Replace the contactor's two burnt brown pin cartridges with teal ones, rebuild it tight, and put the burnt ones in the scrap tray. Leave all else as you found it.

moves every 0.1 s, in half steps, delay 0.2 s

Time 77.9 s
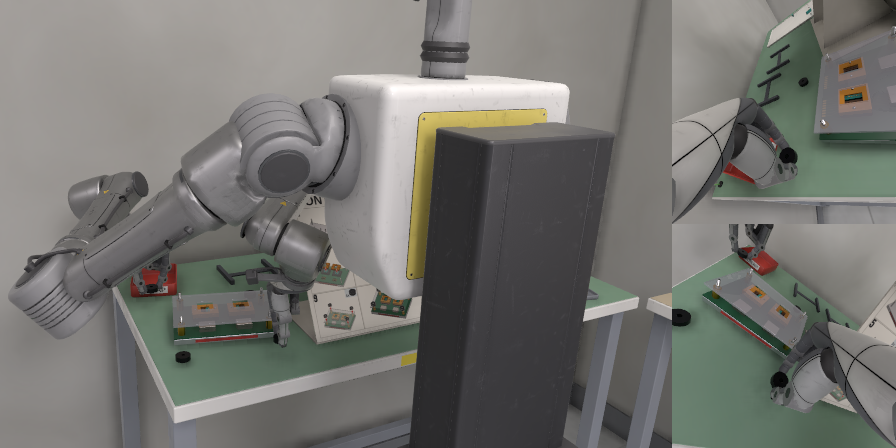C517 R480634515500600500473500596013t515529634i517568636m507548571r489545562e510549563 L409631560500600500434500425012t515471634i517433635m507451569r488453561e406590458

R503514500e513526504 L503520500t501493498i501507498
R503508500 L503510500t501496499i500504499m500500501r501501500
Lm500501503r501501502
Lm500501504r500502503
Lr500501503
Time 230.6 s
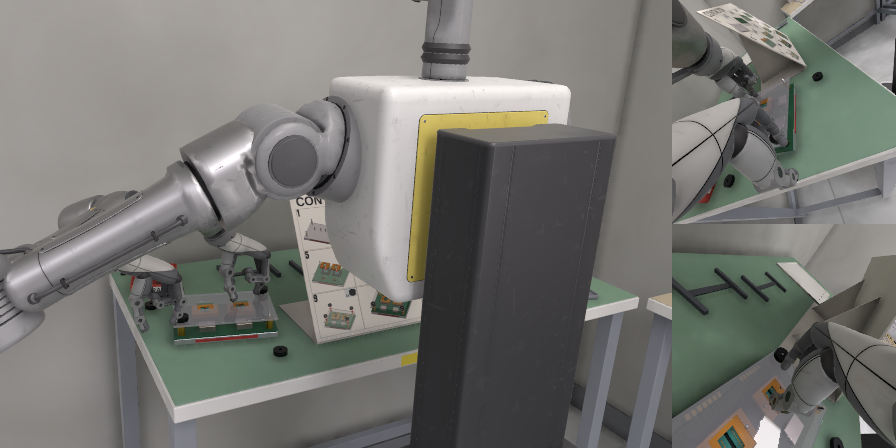C517 R460628552501600500580499561024t514522634i517576635m507547580r489544571e509541564 L425629515500600501420500439023t514478634i517425635m507453580r489457571e403576416

R542496493i499505500 L512496528i499491501
R554498515 L522498523i499489502
R552498535 L530498517i499488502
R533498547 L533500503i499488502
R512498552 L532498489i500492500
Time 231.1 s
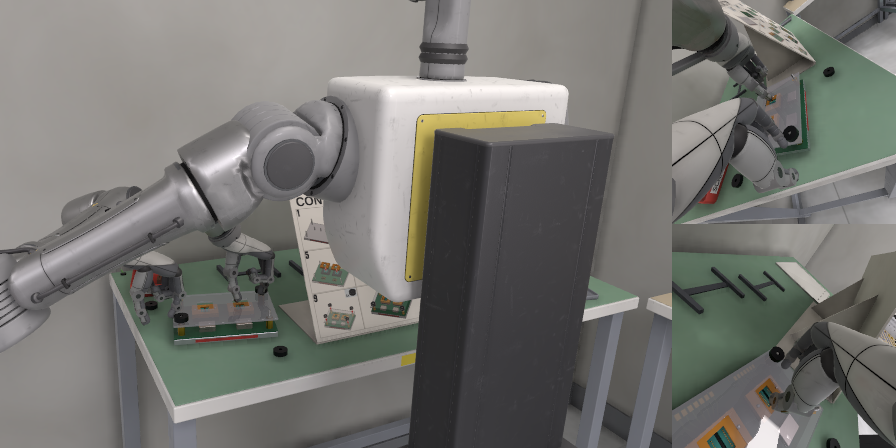C517 R463628552500600501579500561025t514522634i516579635m506547580r489544571e511540568 L424629523500600500421500439021t514478634i517427634m507453580r489457571e402579423

R501498534 L523498478i500499500
R501498514 L514498470i501504499
R501498501 L506498467
L499500469i501507499
L489500474i501509499
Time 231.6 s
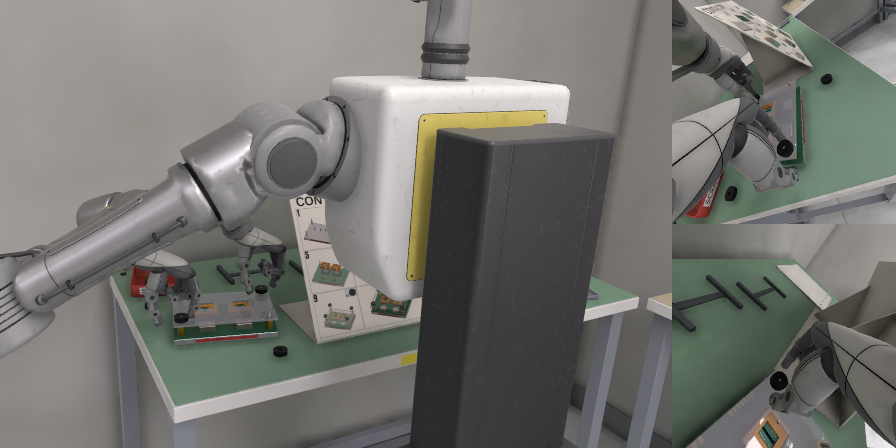C517 R467628561500600500579500561025t514522634i516580635m506547580r489544571e515539573 L430629520500600500421500439028t514478634i516415636m507453580r489457571e403579420

L482498481i500510499
L488496481i500510499
L504496481i499508500
L527496500i500502500
L542496525i500497500
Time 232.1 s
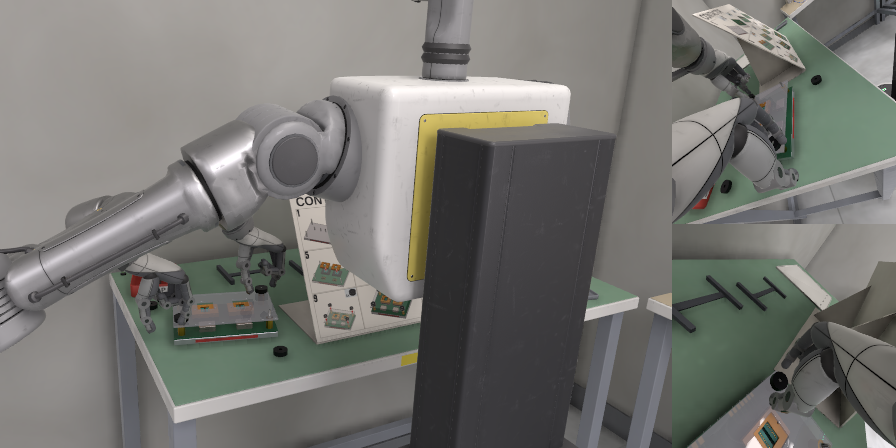C517 R467628561500600500579500561025t514522634i516580635m506547580r489544571e515539573 L427629514500600500420500439024t514478634i517422635m507453580r489457571e403576414

L533496550i500496500
L509498561e498532564
L497498544e499522548
hold
hold
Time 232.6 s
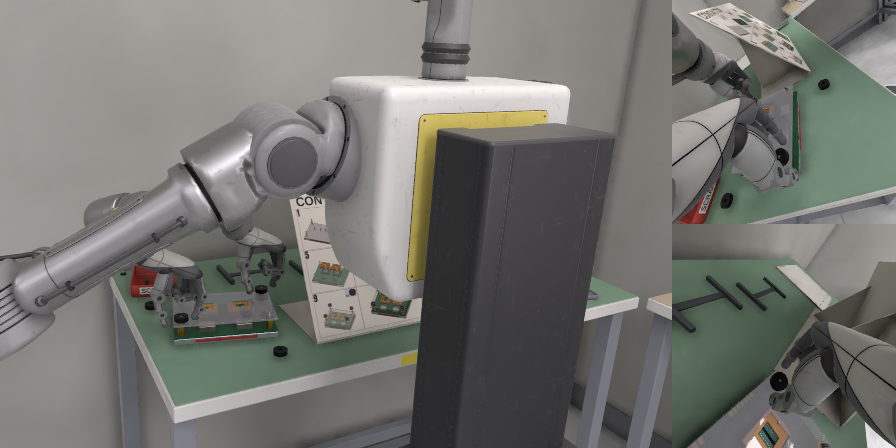C517 R467628562500600500579500561025t514522634i516580635m506547580r489544571e515539573 L433628521500600500420500439024t514478634i517421635m507453580r489457571e403581422

hold
hold
hold
hold
R503500500
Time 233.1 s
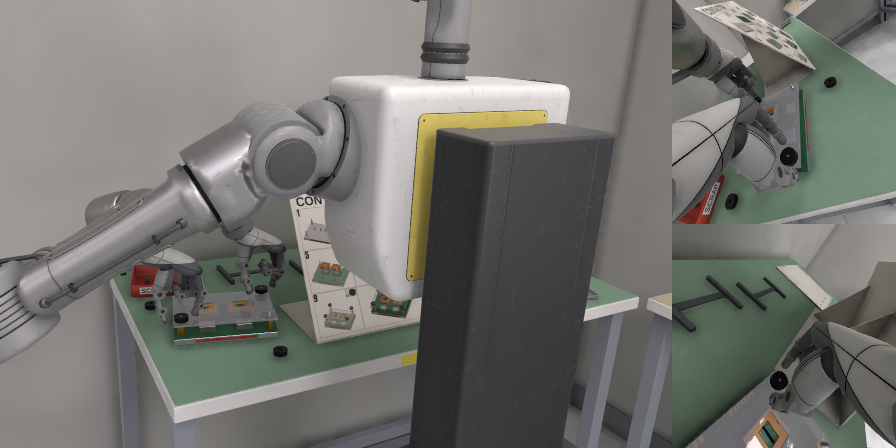C517 R467628561500600500579500561025t514522634i516580635m507547580r489544571e515539573 L432628524500600500421500439024t514478634i516421635m507453580r489457571e403582424

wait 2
L503498500
hold
Re496496496
Re483474486
R501498499e475450477
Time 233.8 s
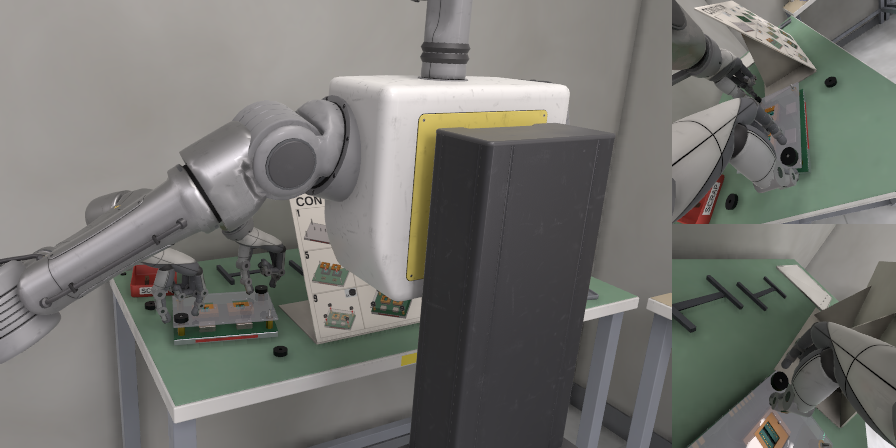C517 R467628562500600500579500561025t514522634i516580635m507547580r489544571e515539573 L432628524500600500421500439024t514478634i516421635m507453580r489457571e403582424

Re469440469
Re468440464 Le500498503
Re467448459
Re476460467
hold
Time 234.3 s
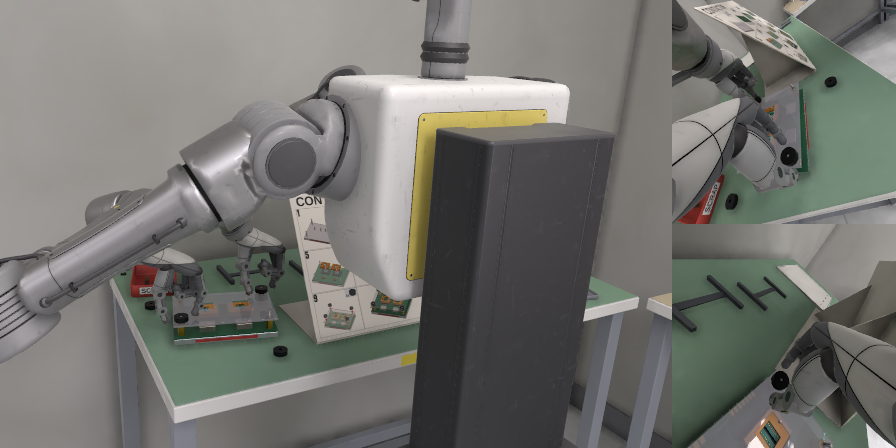C517 R467628561500600501579499561025t514522634i516580635m506547580r489544571e510527567 L432628524500600500421500439024t514478634i516421635m507453580r489457571e403582424

hold
hold
hold
R503498500500492500500i500501500 L501498499500494500500i500499500
R504500498500454500500t501503500i500498500e504488504 L501502499500456500500t501497500i500502500e522528471
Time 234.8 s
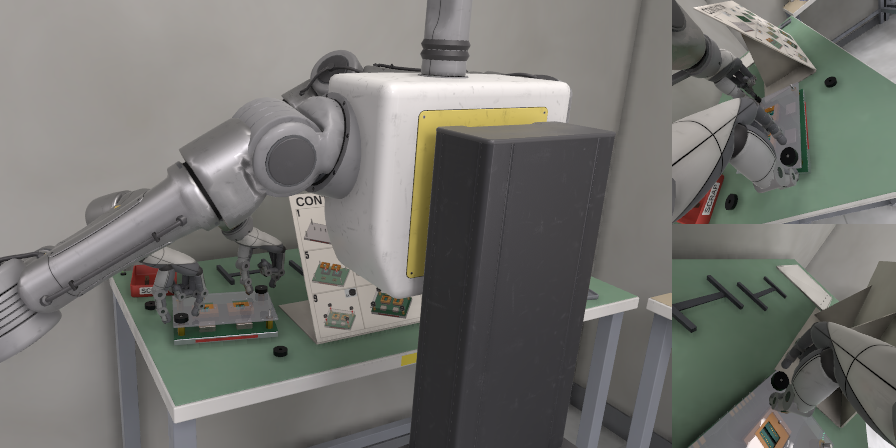C517 R467628562500600500579500561025t514522634i516580635m506547580r489544571e507521563 L432628524500600500420500439024t514478634i516421635m507453580r489457571e404581424

R504500496499412501500i500499500 L504504498500416500500i500502500
R503498494499388501500t500507499i500494499m500500497r500500498e510454504 L507502496500394500500t500493499i500506499m500500497r500500498e580584449
R506494497501392501500t500501500i500499500m500501500r500499500e519462518 L506496497501398501500t500499500i499500500m500499500r500500501e595596468
R504498498501430501500m500500501r500500501 L504498501501432501500t500499500i500500501r500500501
R501500501500472500500t500503500i500497500m501500500r500500499 L503498503t500496500i501503500m499500500r500500499
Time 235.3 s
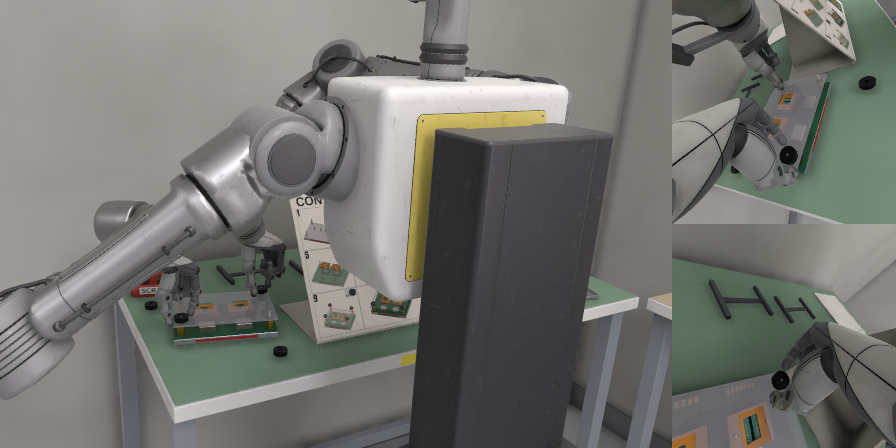C517 R467629561500600499539501592021t514525634i517578635m507547580r489544571e508515564 L432629524501600499458500409020t514474634i517423635m507453579r489457571e412591416

R499500501t500499500i500499500m500500501r500501500 L500500503500494503500t500501500i500499500m500500501r500500499
Rt500502500i500498500m500501500 Li499500500m500500501r500500501
Rt500506499i500495499m500500498r500500498 L503498497r500500501
Rt500499500i500502500m500500501r500500501
Ri499501501m500500501 Li500501500
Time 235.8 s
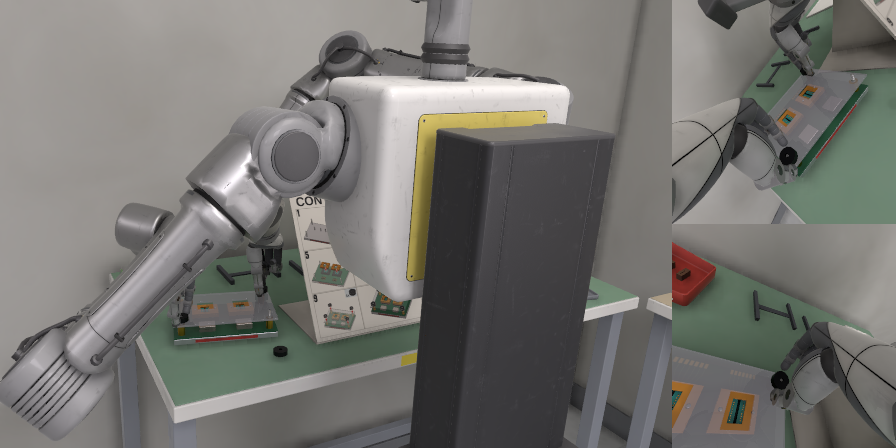C517 R466629561500600500508500600019t515527634i517576635m507547580r489544571e510512566 L432629524500600500487500401019t515473634i516423635m507453580r489457571e422600415

R504498501
L503498500
R504498498i500499500 L504498498
hold
hold
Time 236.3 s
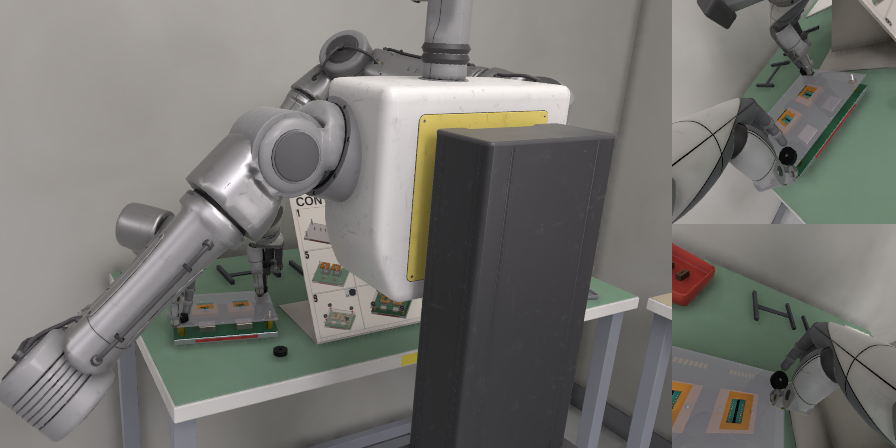C517 R467628561500600500508500600020t515526634i516577636m507547580r489544572e510512566 L432629524500600500487500401020t514474634i516423635m507453580r489457571e422600415

hold
Rt500502501i500495500 Lt500498501i500504500
Rt500504501i500494500 Lt500496501i500505500
Ri500494500 Li500505500
Rt501506500i500494500 Lt501494500i500505500
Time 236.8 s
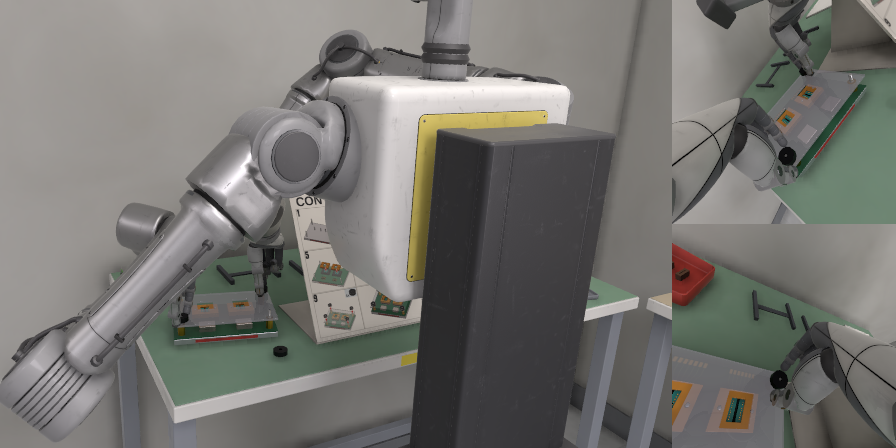C517 R467628561500600500508500600018t515526634i516574636m507547580r489544572e510512566 L433629524500600500487500401018t515474634i516425635m507453580r489457571e422600415

Rt501506500i500498500 Lt501494500i500505500
Rt500502499i500497499 Lt500497500i500505500
Rt500507498i501491498m500500499r500500499 Lt500496499i500504499
Rt501513496i502484495m500500496r500500497 Lt501490497i502510497m500500498r500500498
Rt501518495i503480494 Lt502483495i503516495m500500496r500500497
Rt501518495m500500497r500500497 Lt502481494i503517494r500500497
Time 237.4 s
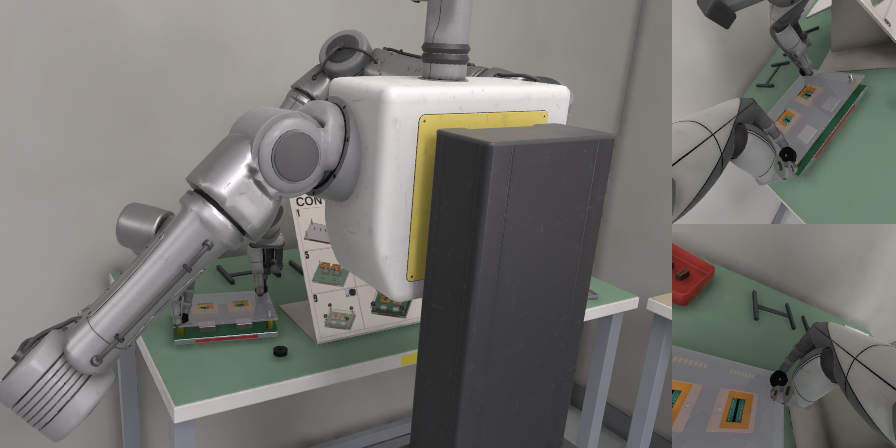C517 R467628561500600500508500600012t515531634i516570636m507547580r489544572e510512566 L433629524500600500487500401011t515469635i516430636m507453580r489457571e422600415

R501498499501526501500t501518495m500500497r500500497 L503498500500524500500t502481494i503517494m500500497r500500497
R501498499501570501500t501518495m500500497r500500497 L503498500500568500500t502481494m500500497r500500497
R501498499500604500500t501518495m500500497r500500497 L503498500500602500500t501481495m500500497r500500497e402398535
R503498500497616500500t501518495m500500497r500501497 L503498500500612500500t502481495m500500497r500500497
R503498500499618501500t501517495m500500497r500501497 L503498500499614499500t502481495m500500497r500499497e432436582
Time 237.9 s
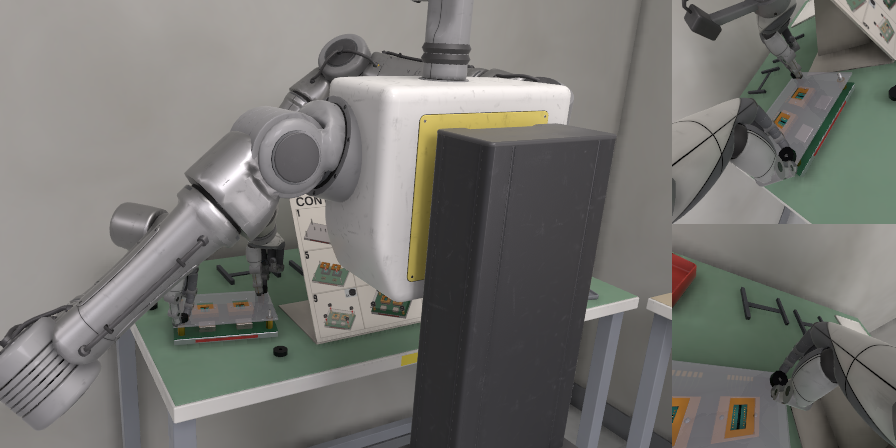C517 R467628561500600500530500596010t515532634i516569636m507548575r489544567e509515565 L433629524499600500466500406010t515468634i517432635m507453575r489456567e415593415

R503498500500618500500t501517495m500500497r500501497 L503498500499616499500t502481494m500500497r500499497
R503498500500618500500t501518495m500500497r500501497 L503498500500616497500t502481494m500500497r500499497
R503498500499618501500t501518495m500500497 L503498500499616499500t502481494m500500497r500499498
R503498500499618501500t501517495m500501498r500501498 L504498501497616500500t502481494m500499497
R503498500500618500500t501517495 L504498501497616500500t502481494r500498499
